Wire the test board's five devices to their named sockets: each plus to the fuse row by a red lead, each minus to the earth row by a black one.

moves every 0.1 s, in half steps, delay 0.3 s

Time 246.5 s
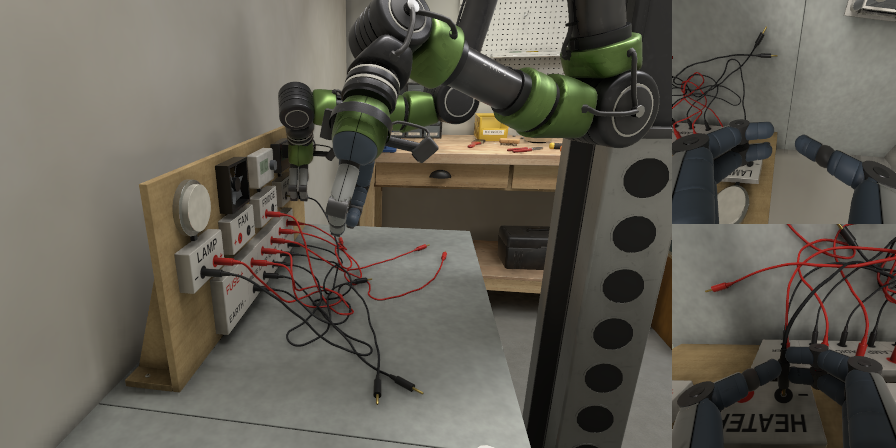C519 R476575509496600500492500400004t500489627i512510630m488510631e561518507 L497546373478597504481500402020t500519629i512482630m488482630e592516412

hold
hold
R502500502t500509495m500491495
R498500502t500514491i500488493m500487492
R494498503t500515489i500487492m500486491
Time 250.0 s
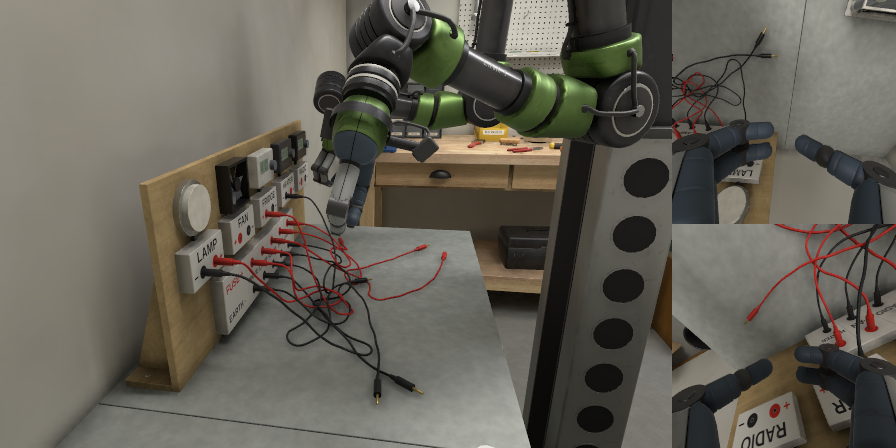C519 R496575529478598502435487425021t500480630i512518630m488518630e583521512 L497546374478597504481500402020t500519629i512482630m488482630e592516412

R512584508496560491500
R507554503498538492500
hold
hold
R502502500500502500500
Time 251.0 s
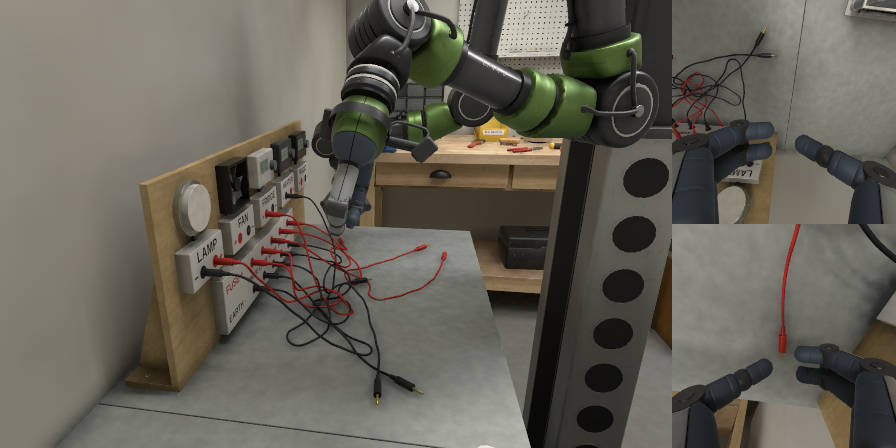C519 R502599534486599508404489474021t500480630i512518630m488518630e576521513 L497546374478597504481500402020t500519629i512482630m488482630e592516412

hold
R502496500
hold
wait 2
R500516502499496494500
R498532502498492488500
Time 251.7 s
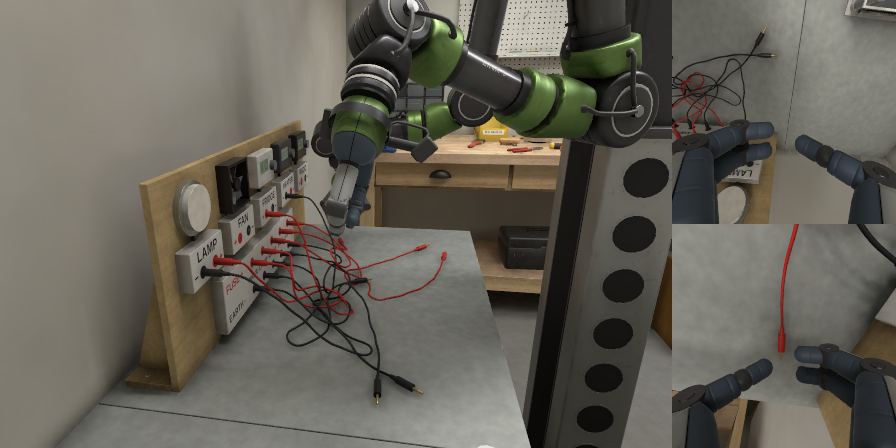C519 R502598534486599508404489474021t500480630i512518630m488518630e576521513 L497546374478597504481500402020t500519629i512482630m488482630e592516412

R495552505496488480500
R495562505497486476500
R496562503498488478500
R500556502499490484500
R502544500
R504532499
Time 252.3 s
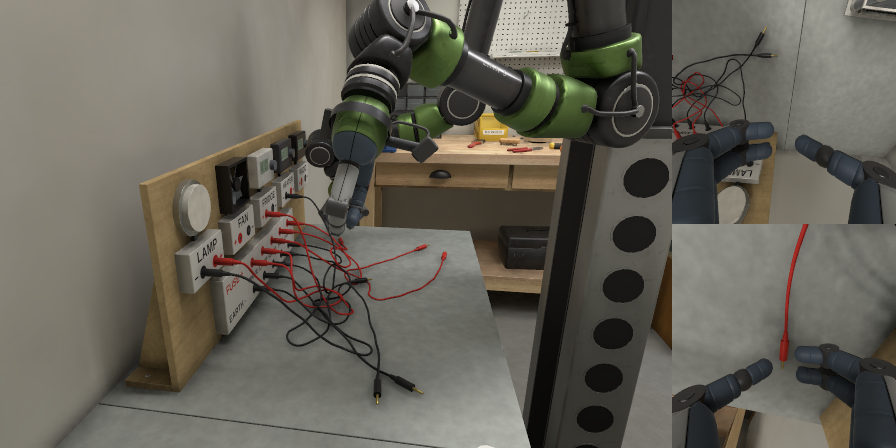C519 R501607535496600506405498468021t500480630i512518630m488518630e564519515 L497546374478597504481500402020t500519629i512482630m488482630e592516412

R502524500
R502518500
hold
R500508500
hold
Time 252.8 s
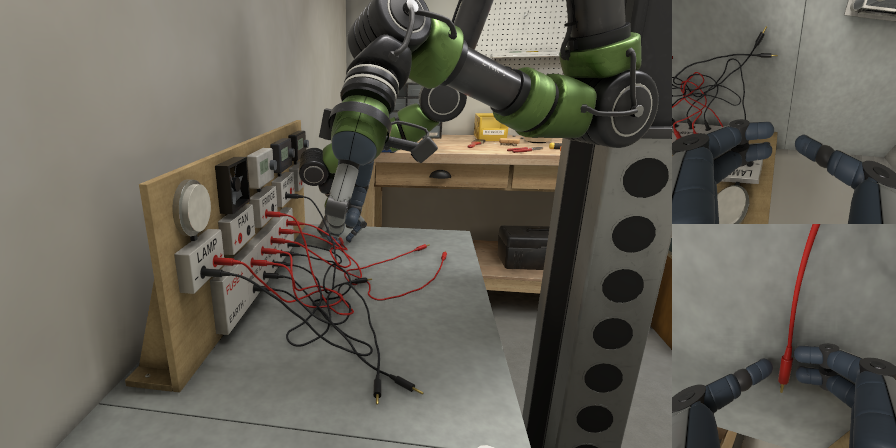C519 R501615535501600506407503465021t500480630i512518630m488518630e558517515 L497546374478597504481500402020t500519629i512482630m488482630e592516412

hold
Rt500502499i500499500m500498499
Rt500505498i500497499m500497499
Rt500508497i500495499m500494498
Rt500509496i500493498m500493497
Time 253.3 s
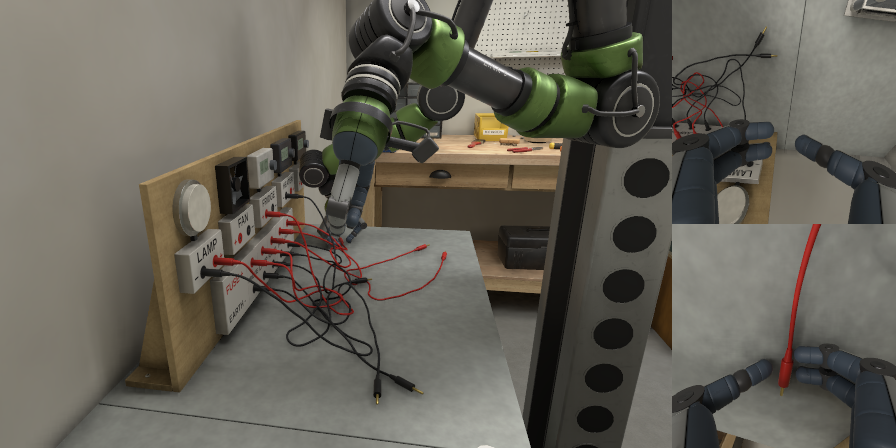C519 R501615535502600506407503465021t500480629i512518630m488518630e558517516 L497546373478597505481500402020t500519629i512482630m488482630e592516412

Rt500507497i500494499m500494498
Rt500506497i500494499m500495498
Rt500505499m500495499
Ri500495500
Rt500505498m500495498
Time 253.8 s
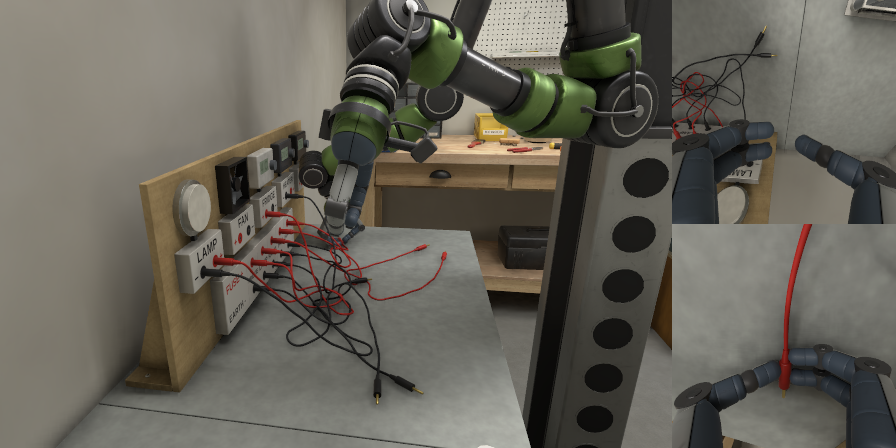C519 R501616535501600505406503465006t500489625i512512627m488512628e558517516 L497546373478597504481500402020t500519629i512482630m488482630e592516412

Rt500506497i500494499m500494498
hold
hold
R504500501
hold
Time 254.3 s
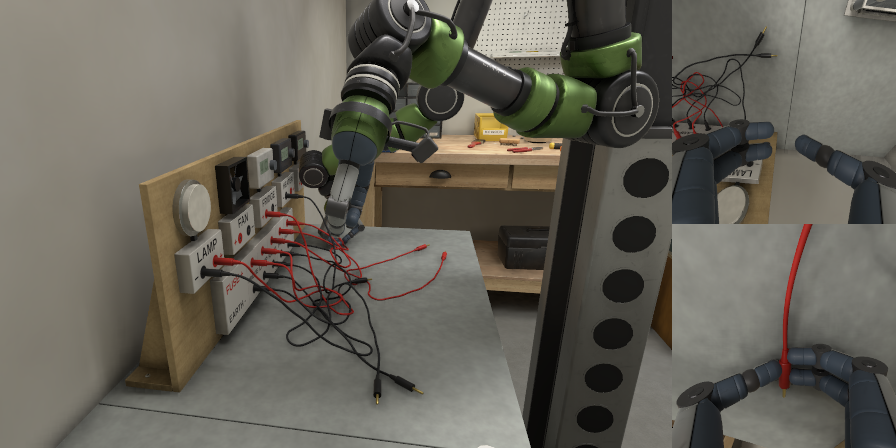C519 R501615535501600506406503465005t500489626i512511628m488511629e558517516 L497546373478597504481500402020t500519629i512482630m488482630e592516412

hold
hold
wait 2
R504486499
R506470499500498502500
R508446498497486507500
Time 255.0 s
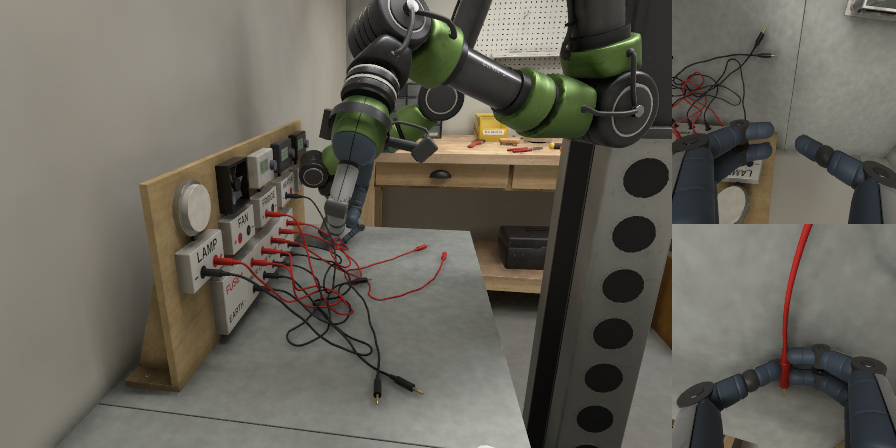C519 R501615535501600506406503465005t500489626i512511628m488511629e558517516 L497546373478597504481500402020t500519629i512482630m488482630e592516412

R513428495495470515500
R525412491488448523500
R530398488485434529500
R523390481479424530500
R505388473477420531500
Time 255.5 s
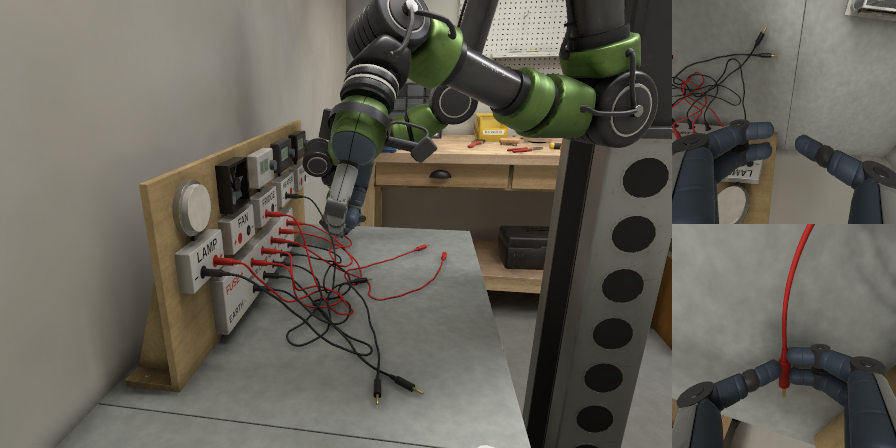C519 R502605534494600502412496453005t500489626i512511629m488511629e571520514 L497546374478598504481500402020t500519629i512482630m488482630e592516412

R481394465473418528500
R460402459470418526500t500507497i500494497m500494498
R442412454467418521500
R432424452467422517500
R426444455470434512500i500493497m500493497
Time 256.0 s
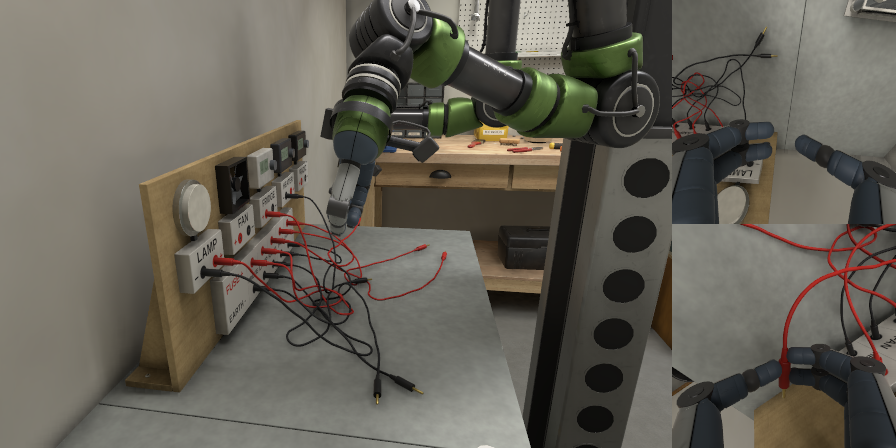C519 R502584528479595477452470418004t500490626i512511629m488511629e589521511 L497546373478597504481500402020t500519629i512482630m488482630e592516412

R425466459477452508500
R437490469487472505500
R451508479
R471512489
R487508494
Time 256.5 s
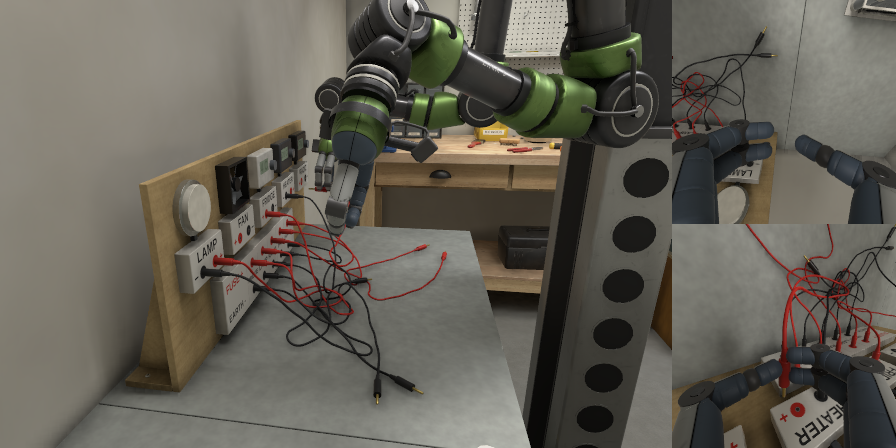C519 R487573519486587453492451413004t500490627i512511629m488511630e578521513 L497546374478597504481500402020t500519629i512482630m488482630e592516412

R498502498
hold
hold
hold
hold
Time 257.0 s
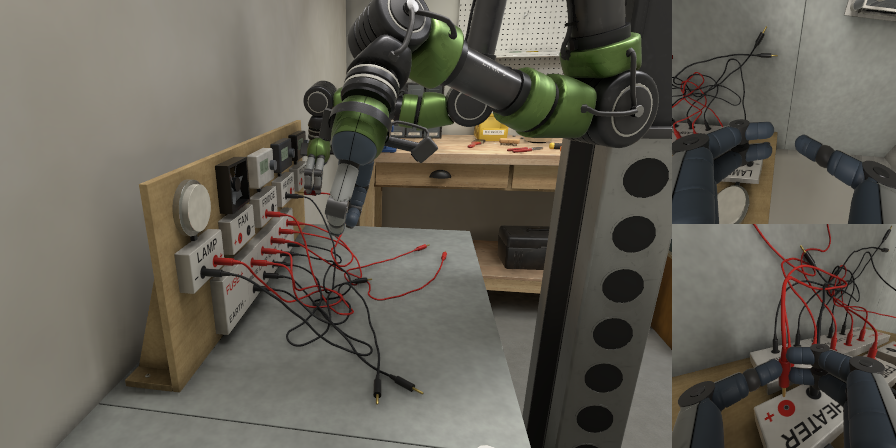C519 R483575517487587452494451413004t500490627i512511629m488511630e574521514 L497546374478597504481500402020t500519629i512482630m488482630e592516412

hold
hold
R504500501
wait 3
R502498500
R498496500498498502500
R494492501499498504500
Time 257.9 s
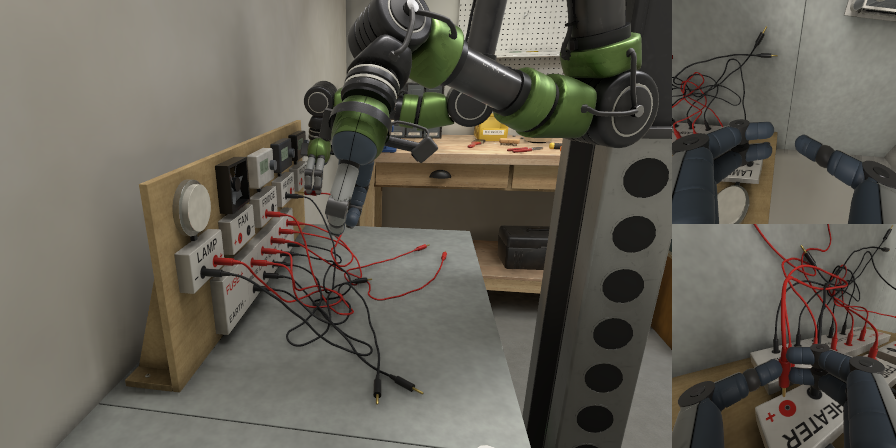C519 R484575518487587452494451413004t500490627i512511629m488511630e574521514 L497546374478597504481500402020t500519629i512482630m488482630e592516412

R492490502
R490490502501500504500
R488494500
R488498500
R488500500t500508496m500492496
R490502500
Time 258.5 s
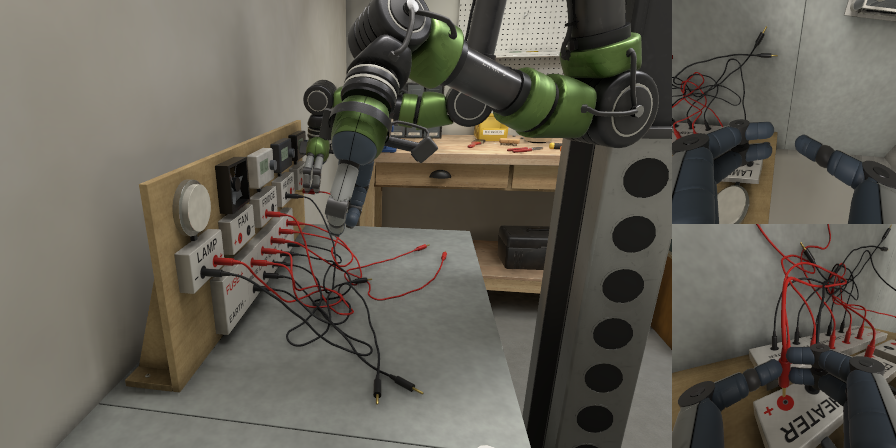C519 R482574518486586451495450413004t500490627i512511629m488511630e574520514 L497546374478597504481500402020t500519629i512482630m488482630e592516412

R491504498
R493504497
R494502499
R494500501
R494500501
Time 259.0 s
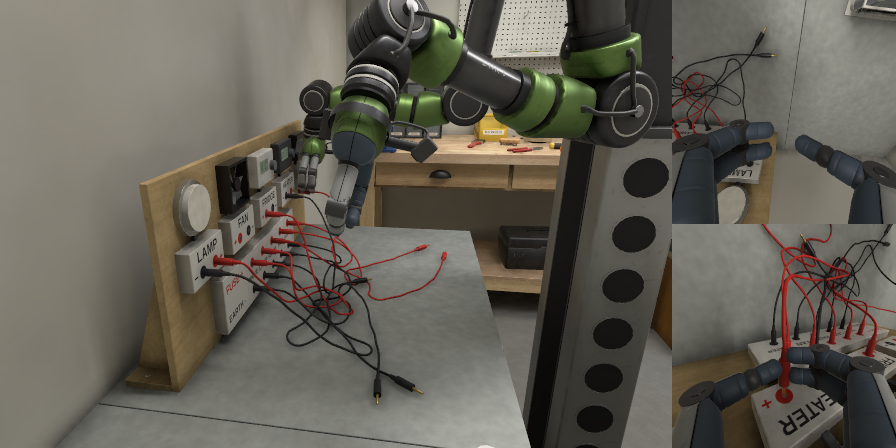C519 R479574518485586451496450413004t500490627i512511630m488511630e571520514 L497546374478597504481500402020t500519629i512482630m488482630e592516412

R492500502
R492500502
R492498502
R502498500
hold
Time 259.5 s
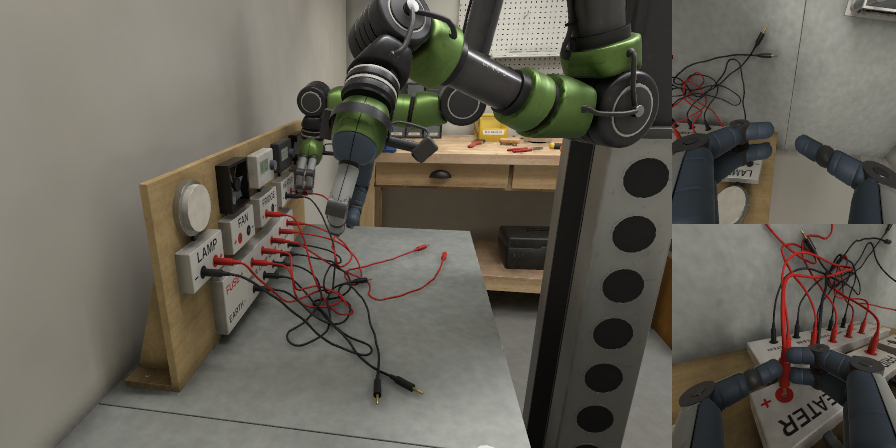C519 R478575518485586451496450413004t500490627i512510630m488511630e570520514 L497546374478597504481500402020t500519629i512482630m488482630e592516412

hold
hold
hold
hold
Rt500511493i500490495m500489494
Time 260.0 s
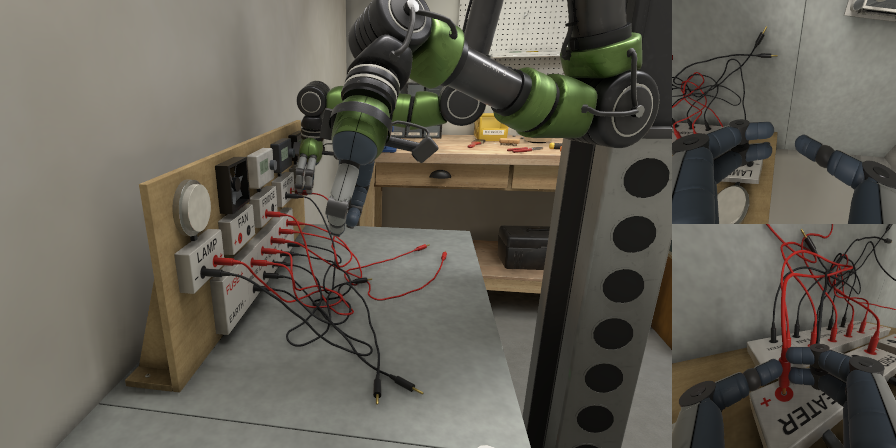C519 R478575518485586451496450413004t500490627i512510630m488511630e570520514 L497546374478597504481500402020t500519629i512482630m488482630e592516412

R496498503t500515490i500487493m500487492
R493498503
R487498505498502502500m500486492
R482498503i500487492
R480498504m500486491
R478498504t500512492i500488493m500487492
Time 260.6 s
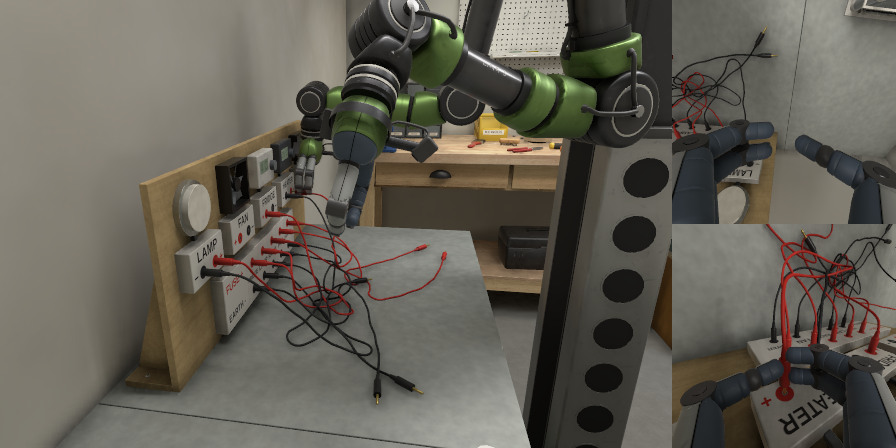C519 R478575518485586451495450413002t500491627i512510630m488511630e569520515 L497546373478597504481500402020t500519629i512482630m488482630e592516412

R480498504500500502500t500509494i500490494m500489493
R476498505t500507497i500492496m500491495
R471498506t500505498i500494498m500493497
R467498506t500502500i500496499m500495498
Rt500500501i500498500m500497499
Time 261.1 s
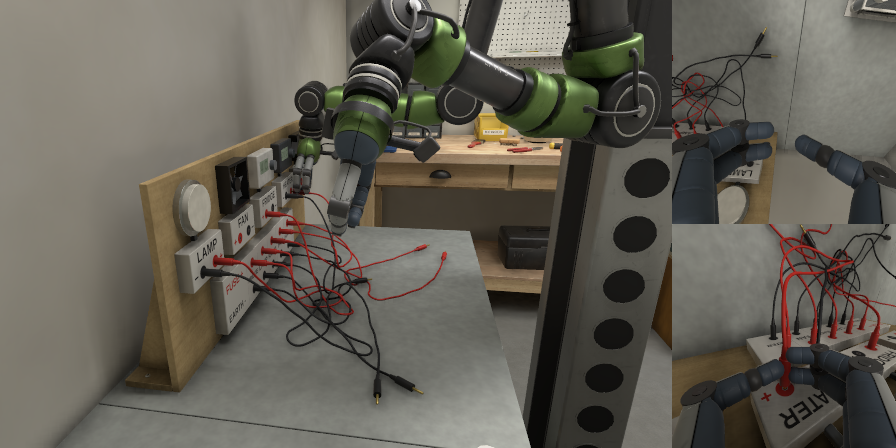C519 R476575518484586451495450414002t500491627i512511630m488511631e568520515 L498546373478597505481500402020t500519629i512482630m488482630e592516412

R467500506m500497498
Ri500497499
hold
hold
R478496504
R488494502
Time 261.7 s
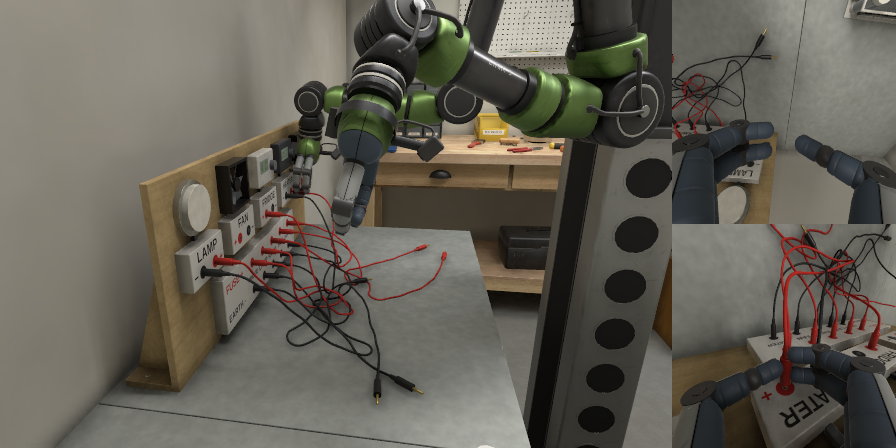C519 R476575519485586451496450414005t500490628i512512630m488512631e567519515 L498546373478597505481500402020t500519629i512482630m488482630e592516412

R492494502
R502500500
R498500500
R490500502t500503498i500495498
R484500503
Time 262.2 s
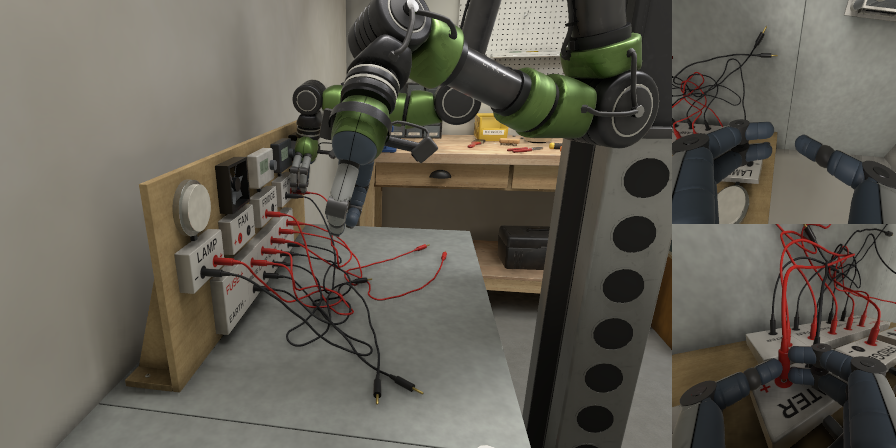C519 R474574519483586451496450414005t500490628i512512631m488511630e568520515 L497546374478598504481500402020t500519629i512482630m488482630e592516412

R480500504
R480500504t500504498i500494497m500496499
hold
Rt500504498i500493497m500495498
hold
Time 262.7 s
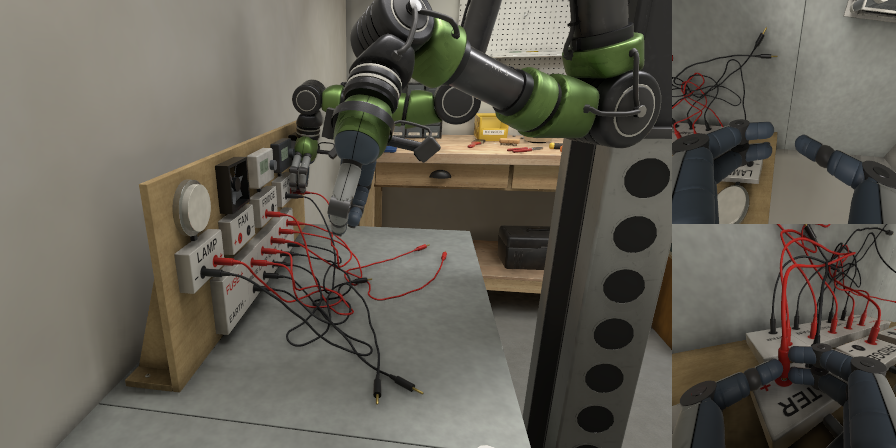C519 R474574519482586451496450413004t500490627i512512631m488511630e567519515 L498546373478597505481500402020t500519629i512482630m488482630e592516412

Rt500505497m500494496
hold
R490500500t500506497i500492496m500493496
R496500499
R498500498t500507496i500491496m500492496
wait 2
Rt500508495i500490495m500491495
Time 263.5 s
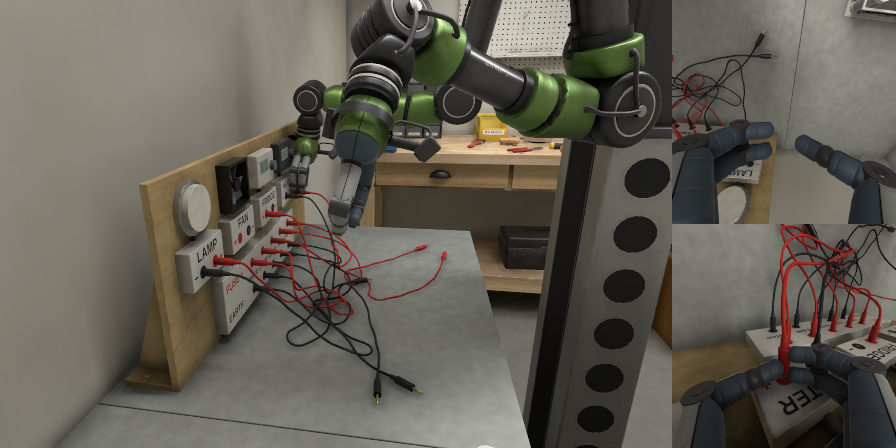C519 R474574519481585452496450413003t500491627i512512631m488510631e568520515 L498546373478597504481500402020t500519629i512482630m488482630e592516412

hold
Rt500510494i500489494m500491494
R498500498t500507496i500492496m500493496
R502500498t500503499i500497499m500497499
R506500497t500499500i500501500m500501500
Rt500498500i500502500m500502500
R506502497t500496500i500503500m500504500
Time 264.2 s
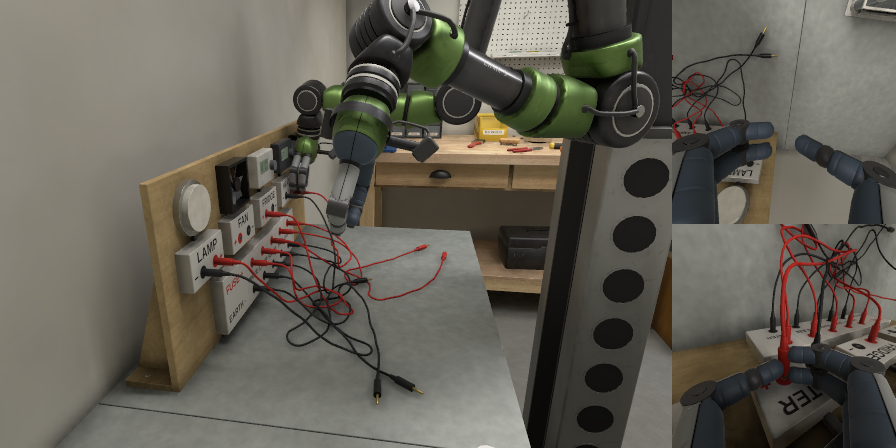C519 R474574519482585451496450414003t500491627i512512631m488510631e568520515 L497546374478597504481500402020t500519629i512482630m488482630e592516412

R507502497500504498500t500495500i500504500m500505500
R509504496500510498500t500492502i500506500m500507500
R509502494502516500500t500494502i500504500m500504500
R509502494502518500500i500501500
R511504494500518502500
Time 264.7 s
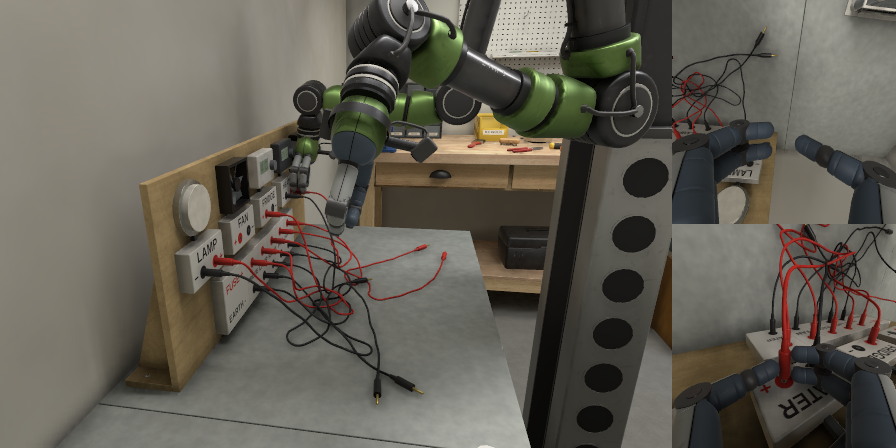C519 R475574519482585451494450414015t500485628i512517631m488516631e568520515 L497546374478598504481500402020t500519629i512482630m488482630e592516412

R511504496500516502500
hold
R504500499500506500500
hold
hold
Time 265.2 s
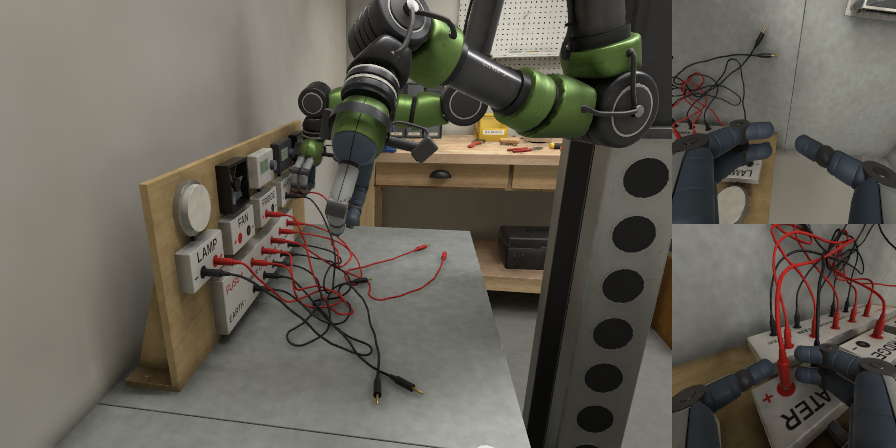C519 R476575518476586454484450415020t500481629i512518631m488518631e572520514 L497546374478597504481500402020t500519629i512482630m488482630e592516412

hold
R502500498500500502500
R500500498501500504500
hold
R500500498
hold
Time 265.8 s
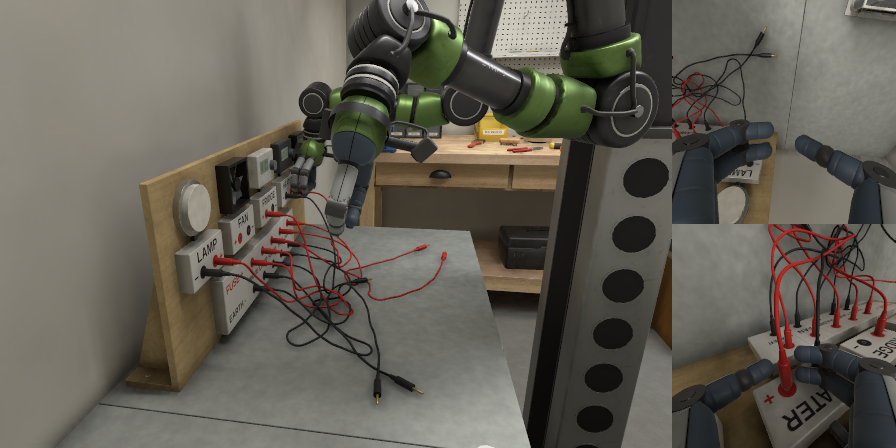C519 R476575518475586455483450415020t500481629i512518631m488518631e572520514 L497546374478597504481500402020t500519629i512482630m488482630e592516412

hold
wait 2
Rt500505501i500495500m500495500
hold
Rt500505500i500495500m500495500
Rt500506500i500495500m500494500
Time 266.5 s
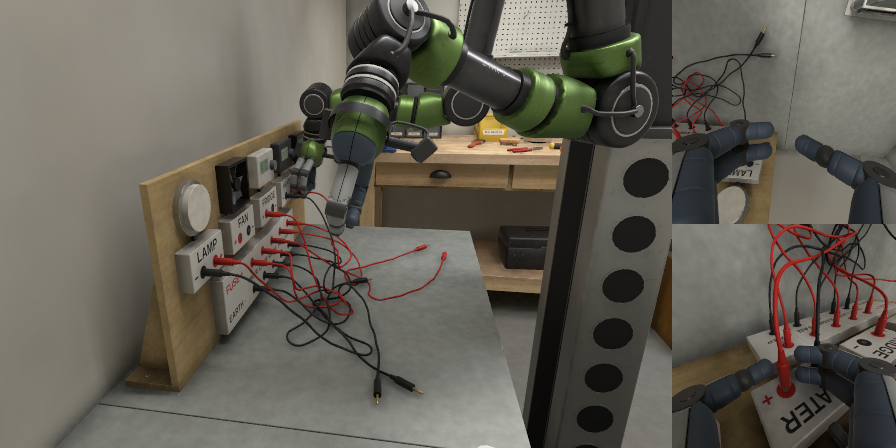C519 R476575518474585455484450415019t500481629i512518631m488518631e572520514 L497546374478597504481500402020t500519629i512482630m488482630e592516412

Rt500501500i500495500m500495500
Ri500495499m500500499
Ri500494500
Rt500506497i500498499m500496498
Rt500512493i500495496m500491496
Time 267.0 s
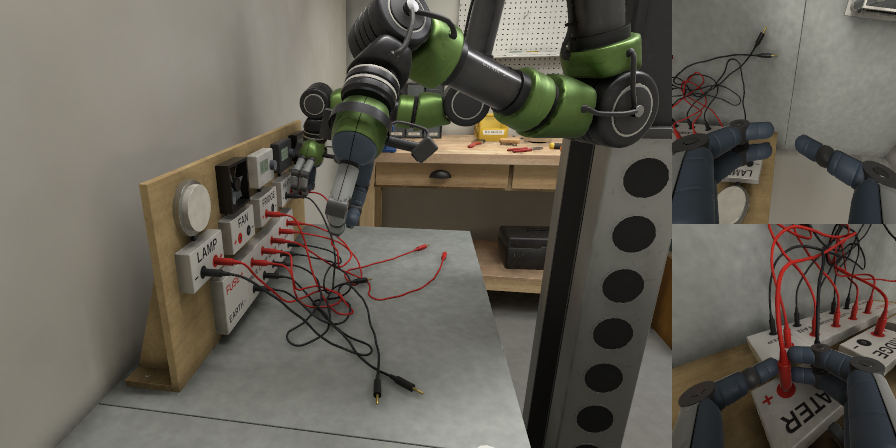C519 R476575518474585455484450415007t500487631i512510631m488512632e572520514 L497546374478597504481500402020t500519629i512482630m488482630e592516412

Rt500514491i500494495m500489495
Ri500493495
Rt500511493m500489495
Ri500492495m500489494
Rt500512492i500491495m500487494
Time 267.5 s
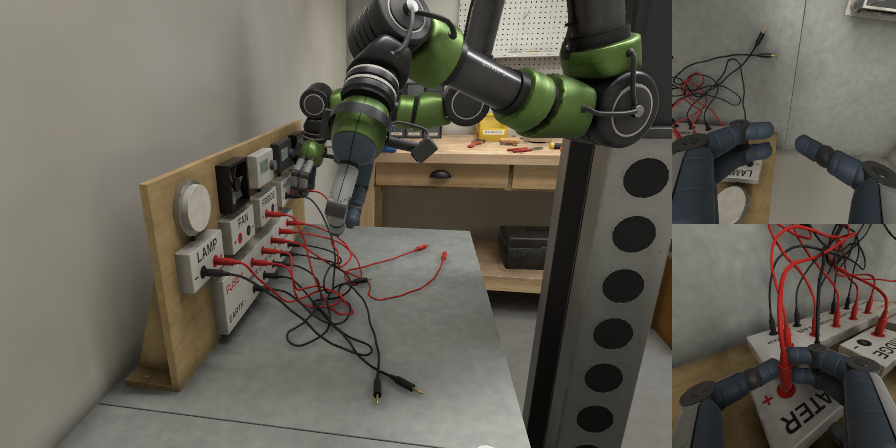C519 R476576518474585455484450415003t500489628i512508630m488511631e572520514 L497546374478598504481500402020t500519629i512482630m488482630e592516412

Rt500514491i500490495m500486493
hold
Rt500514490i500490494m500486492
R500498502500502502500t500515490
R496498503
R493498503
R489498504
R485496505
R481496506
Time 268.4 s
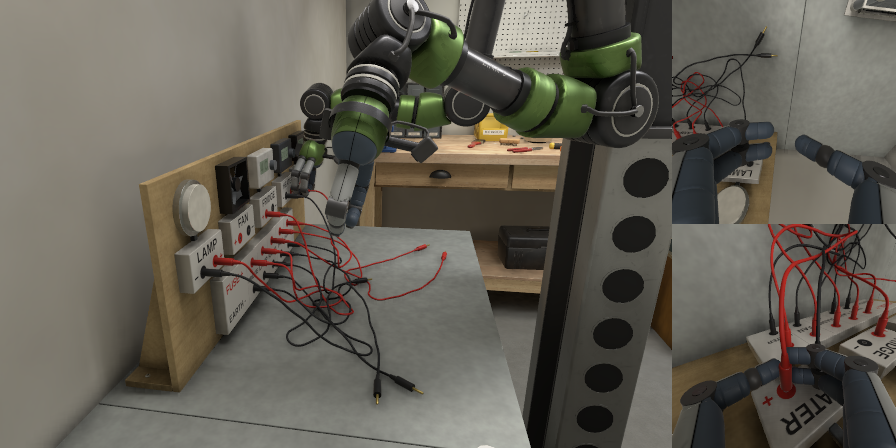C519 R476576517473585455484450415002t500490628i512507630m488511631e573520514 L497546373478597504481500402020t500519629i512482630m488482630e592516412

R475496507
R471496508
R469496508
R469496508
R473496507
